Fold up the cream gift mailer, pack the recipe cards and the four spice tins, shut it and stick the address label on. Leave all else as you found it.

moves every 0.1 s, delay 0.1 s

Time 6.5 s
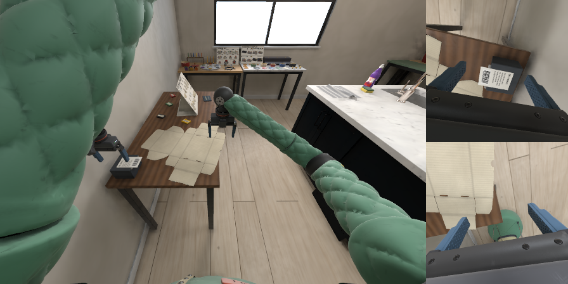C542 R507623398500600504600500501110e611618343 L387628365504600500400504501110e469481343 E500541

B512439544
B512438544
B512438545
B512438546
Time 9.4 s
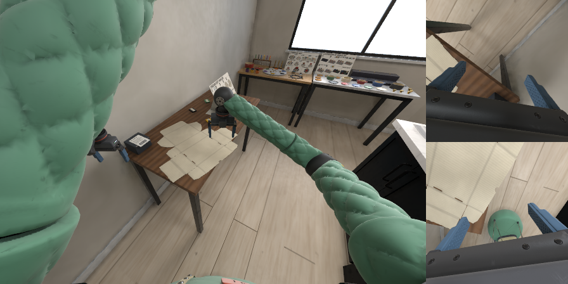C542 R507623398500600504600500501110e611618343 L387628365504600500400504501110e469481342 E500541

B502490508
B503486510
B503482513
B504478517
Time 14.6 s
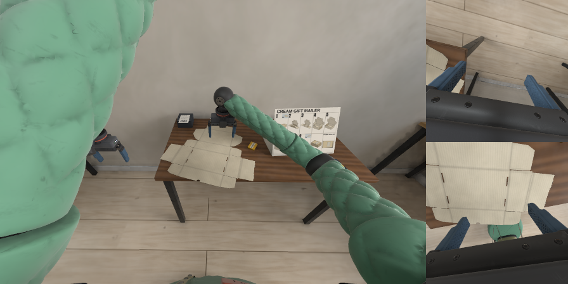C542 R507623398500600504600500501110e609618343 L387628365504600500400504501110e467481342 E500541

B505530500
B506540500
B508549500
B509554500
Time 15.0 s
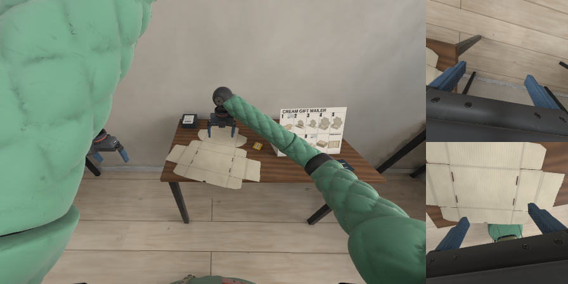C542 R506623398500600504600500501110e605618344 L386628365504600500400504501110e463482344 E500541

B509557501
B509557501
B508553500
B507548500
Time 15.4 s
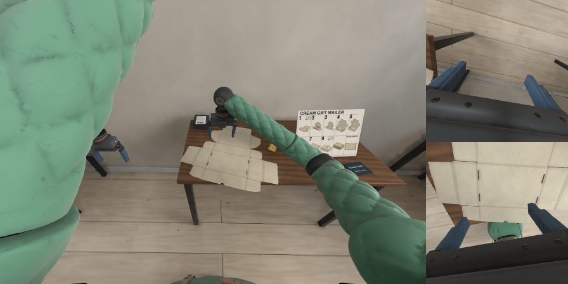C542 R508623398500600504600500501110e609618343 L388628365504600500400504501110e467481342 E500541

B507541501
B505531501
B503520501
B501508500
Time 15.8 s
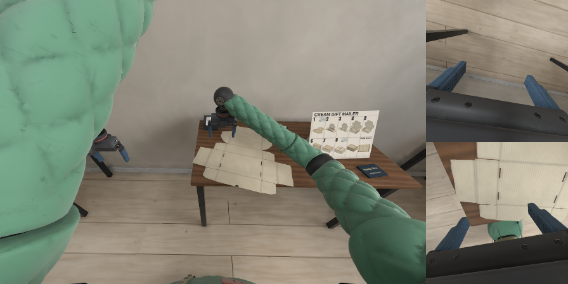C542 R508623398501600504600499501110e612618342 L388628364504600500400504501110e470481342 E500541

hold
hold
hold
hold
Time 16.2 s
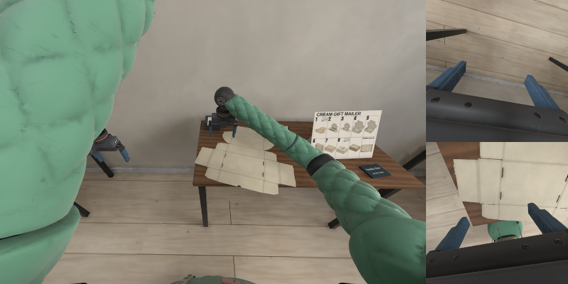C542 R507623398500600504600500501110e610618343 L387627365504600500400504501110e468481342 E500541

hold
hold
hold
hold
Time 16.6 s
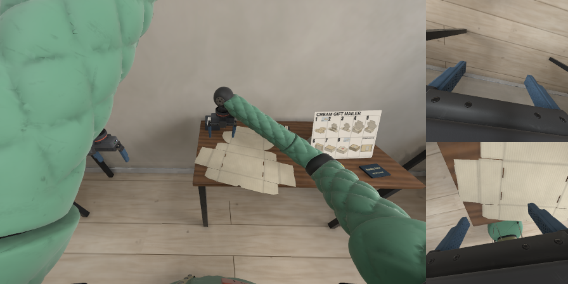C542 R508623398500600504600500501110e611618343 L387628365504600500400504501110e469481342 E500541

R505500497502498497500e507488503
R509503496505495493494e516475505
R512504494508493490500e521468506
R514505492509491489490e521467505
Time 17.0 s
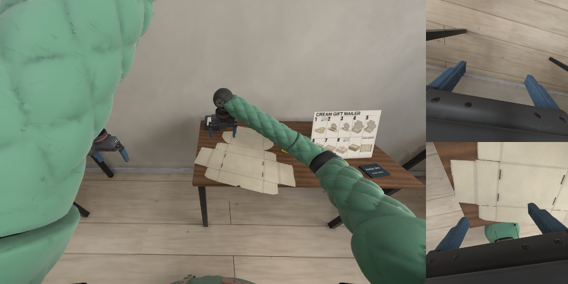C542 R510625397507599509600493506108e617610344 L387628365504600500400504501110e468481342 E500541

R515505492509491488500e520466505
R515504493509491488496e516466505
R515504493509490487500e514465504
R516504493509491487496e512465504
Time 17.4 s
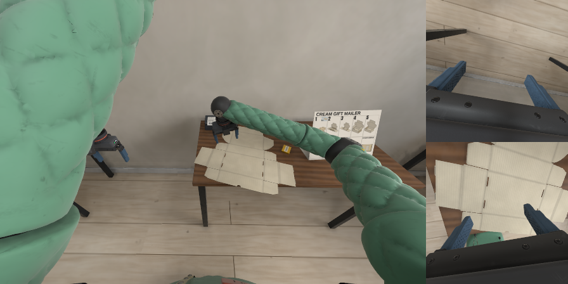C542 R517628394522594525595473517096e625594346 L387627365504600500400504501110e469481342 E500541

R514505492509491488500e510467504
R514505492509491488496e508469504
R514504492509491488500e506468504
R514505491509491488496e503468504
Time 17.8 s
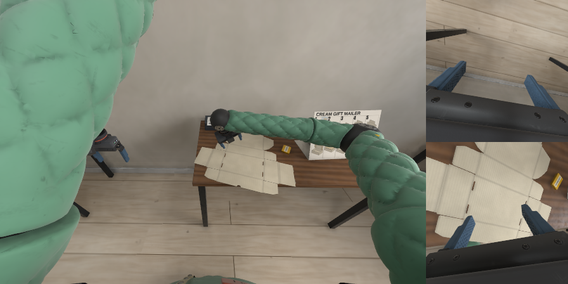C542 R524632390535584541585453525088e630579347 L387627365504600500400504501110e469481342 E500541

R513504491509491488500e499469505
R512504492509490487496e498471505
R513504492509490487500e498480503
R513503492509491488496e500489501
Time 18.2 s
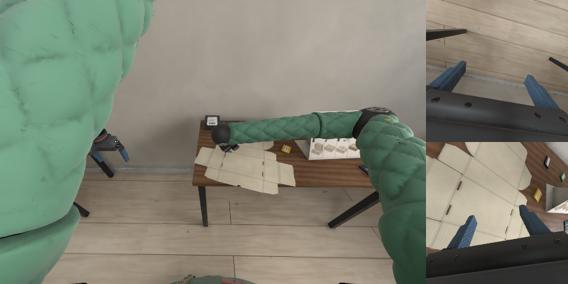C542 R531636387542570558570435528080e630567349 L387628365504600500400504501110e468481343 E500541

R513504492509491488500
R512503492509491488496
R512504491509491488500
R512505490510491487497
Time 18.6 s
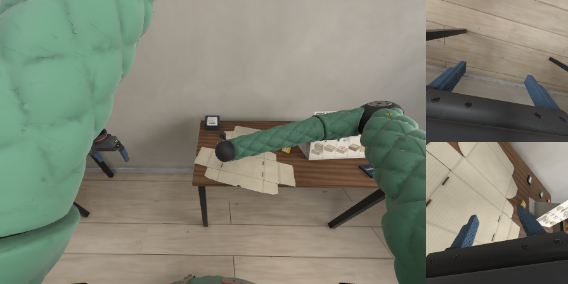C542 R538638384544553572553420527072e631564348 L387627365504600500400504501110e469481342 E500541

R511506488509491487500e496495503
R511507487509491487496e495494504
R512508486510491488500
R512508484509492488500
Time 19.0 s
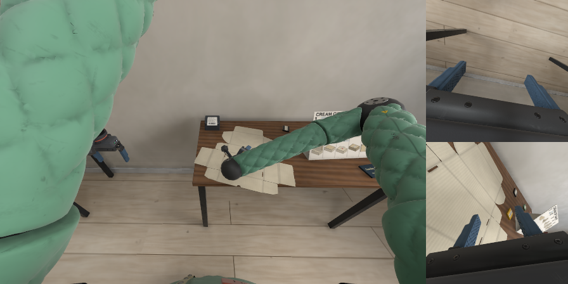C542 R544642380541534585533408521065e629561350 L387627365504600500400504501110e469481342 E500541

R506504489505495493500e504511497
Re512522491
R500500499e516528487
Re516529486
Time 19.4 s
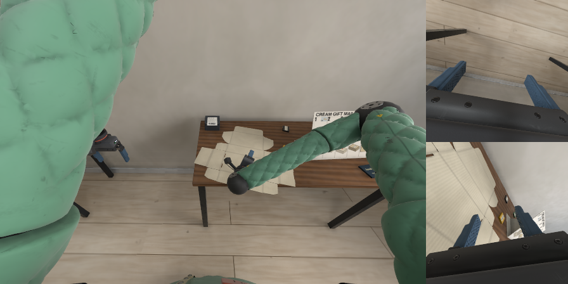C542 R547644377538525589524404516065e633569347 L387628365504600500400504501110e469481343 E500541

Re514528486
Re513528486
Re512528485
Re511527485
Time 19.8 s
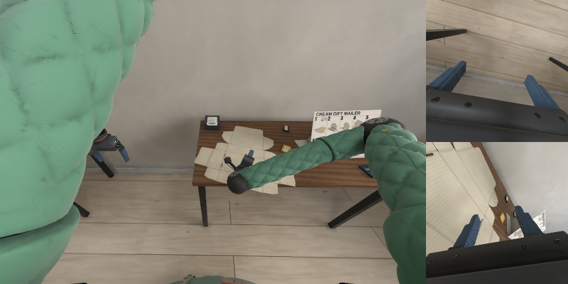C542 R547644377539525589525405517065e639580340 L387627365504600500400504501110e468481342 E500541

Re510527485
Re509527485
Re508526484
Re507527484
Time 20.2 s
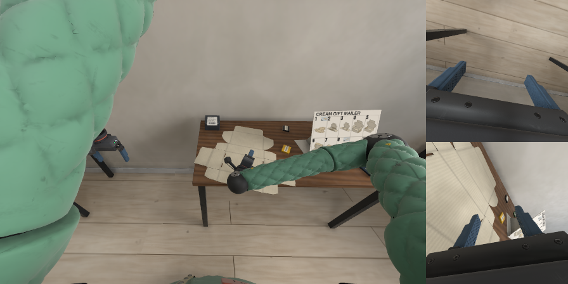C542 R547644377539525589525405517065e643592334 L387627365504600500400504501110e468481343 E500541

Re506526484
Re505526484
Re504525484
Re504526483
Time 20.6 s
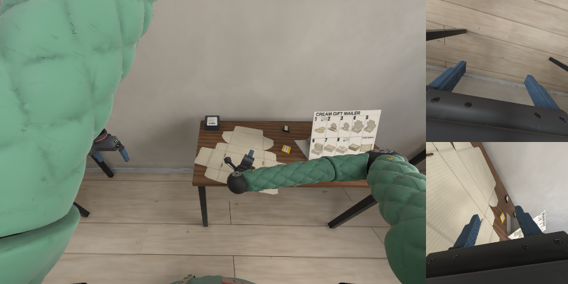C542 R547644377538525589525405517065e646603327 L387628365504600500400504501110e468481343 E500541

Re503526483
Re502525483
Re501525483
Re500524483
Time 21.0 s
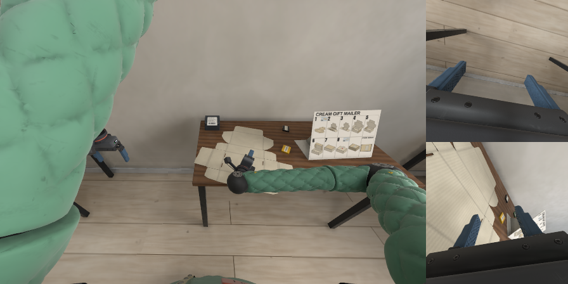C542 R547644377538526589525405517065e647614319 L387627365504600500400504501110e468481343 E500541

Re499524483
Re498525482
Re497525482
Re497524482
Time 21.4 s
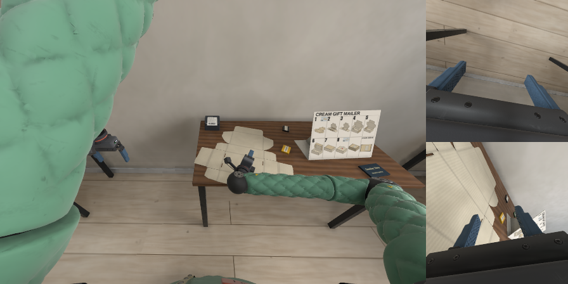C542 R547645377538526589525405517065e647625312 L387628365504600500400504501110e468482343 E500541

Re496525481
Re495525481
R499498499501500499500e494525481
Re493524481
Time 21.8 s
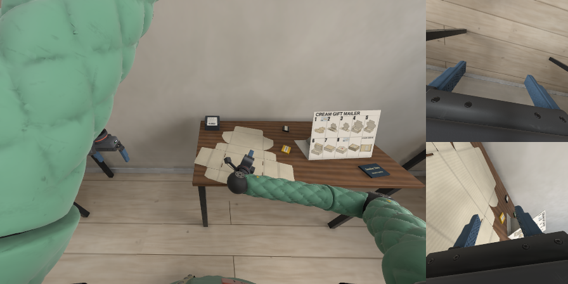C542 R547645377538525589525405517065e645636303 L387628365504600500400504501110e468482343 E500541

Re492524481
Re491524480
R499499498e490524480
Re489525479
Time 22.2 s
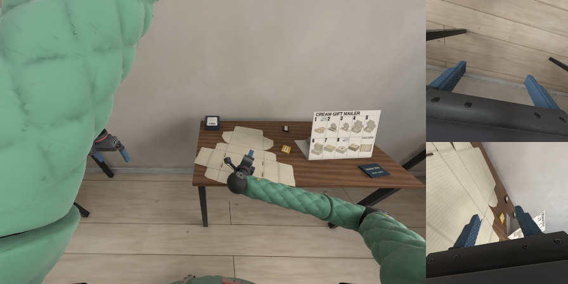C542 R547645377539525589524404516065e641646294 L387628365504600500400504501110e468482343 E500541

Re487524480
Re486524479
Re484524479
Re483524478
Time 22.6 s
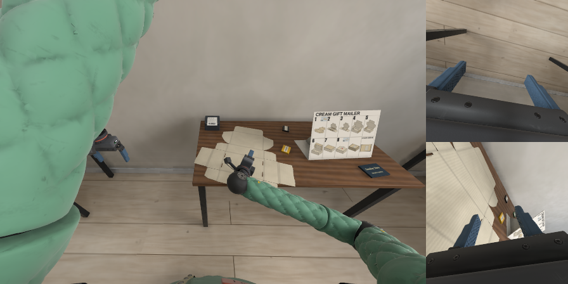C542 R547645377539525589524404516065e636656285 L387628365504600500400504501110e468482343 E500541

Re482523478
Re481523478
Re478523477
R500500497501499499497e484519476
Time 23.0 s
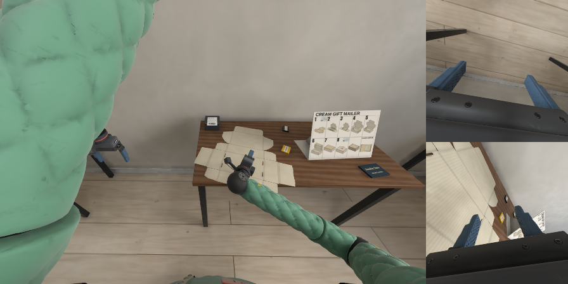C542 R547645377538525589524404516065e628666275 L387628365504600500400504501110e468482343 E500541

R505506488505496494507e509503473
R510513477508493490505e534487470
R513518468509492489500e542480467
R513522463507492490500
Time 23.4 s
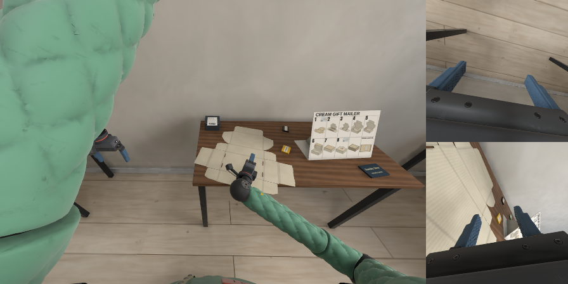C542 R551649371534514593514401510062e638664261 L387628365504600500400504501110e469482343 E500541

R510525461505494493500
R508526460504496495506
R507530460504497495500e520487471
R508532464503497496489e517487476
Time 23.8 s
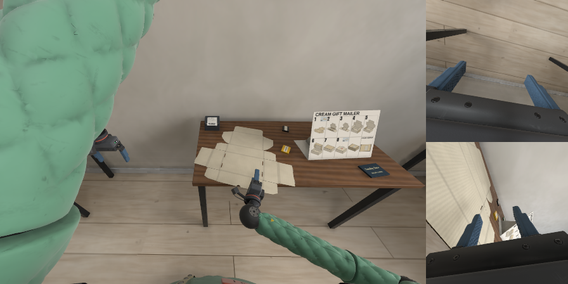C541 R556660355527504596503400503058e649657246 L387628366504600500400504501110e468482344 E500541

R506538469502498497500e511492478
R504540477502499498493e503498484
R502533488
R500522496500500499500
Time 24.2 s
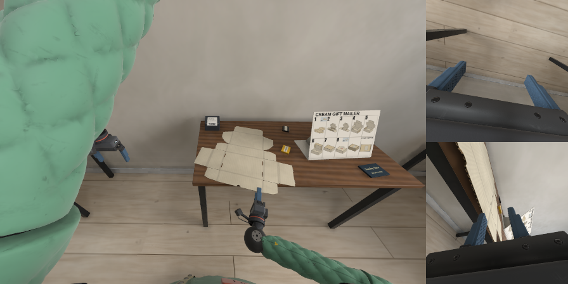C541 R558677344524500597499400500040e652655238 L387628366504600500400504501110e468482344 E500541

R499510499
hold
hold
hold
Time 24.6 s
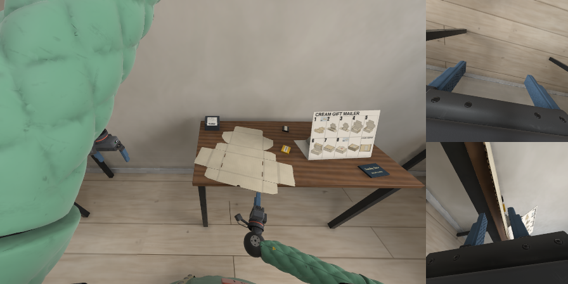C541 R559681344524500597498400500040e651655238 L387628366504600500400504501110e468482344 E500541

hold
R499498500
R498497499
hold
hold
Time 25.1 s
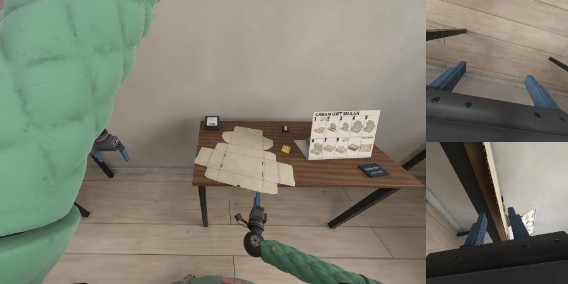C541 R558681344524500597498400500040e651656238 L387628366504600500400504501110e468482344 E500541

hold
R501498506500500500494
R503497513500500500484
R505496520
R505496522500500500496
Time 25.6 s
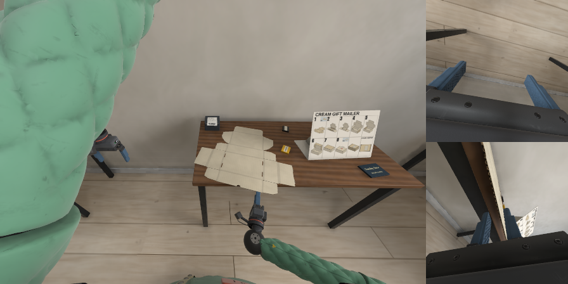C541 R559680348525500597499400500024e651655240 L387628366504600500400504501110e468482344 E500541

R504497518
R503497512
R501497505
hold
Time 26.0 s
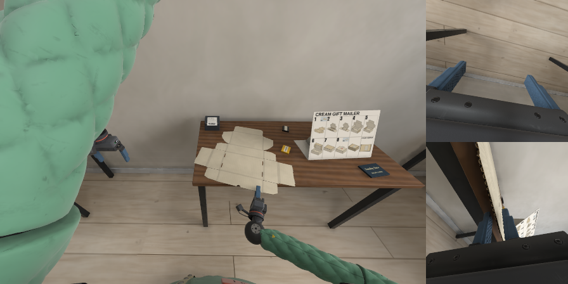C541 R561680355525500597499400500020e651655243 L387628366504600500400504501110e468482344 E500541

hold
R499498499500500500480
hold
hold
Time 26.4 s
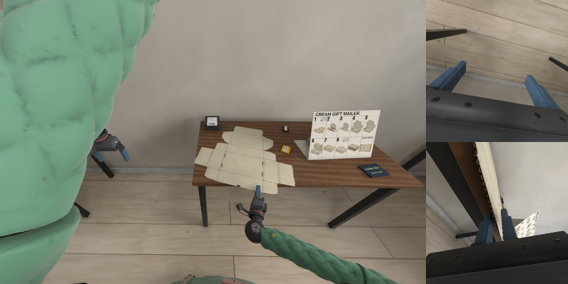C541 R561679355525500597499400501003e651655243 L387628366504600500400504501110e468482344 E500541

hold
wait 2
R498499494501499500500e502498503
R496498488
R494498483500498500500
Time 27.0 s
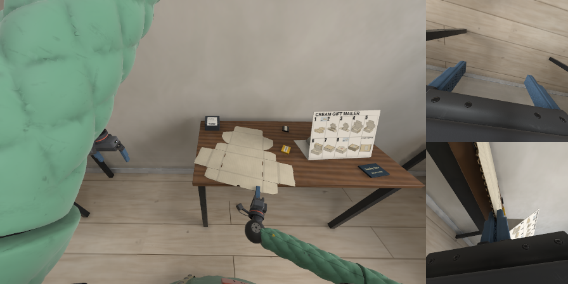C541 R561679353524500597499400500003e652655242 L387628366504600500400504501110e468482344 E500541

R494499480500498500500
R494499479500498500500
R493498477500497500500
R492498478501497500500
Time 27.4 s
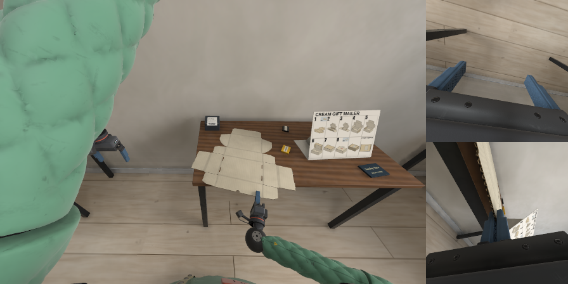C541 R558679345521501598499400501003e653653238 L387628366504600500400504501110e468482344 E500541

R490499480501496500500
R485499483500495500500e501499499
R482498487500494500500e500500503
R480499492501494500500
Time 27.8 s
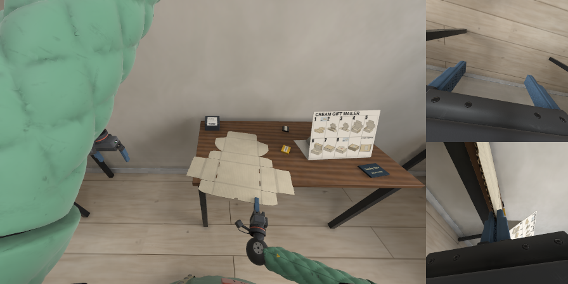C541 R554679338515500599499400500003e654653236 L387628366504600500400504501110e468482344 E500541

R479500495501493500500
R480499498500494500500
R480498499500494500500
R479498500500493500500
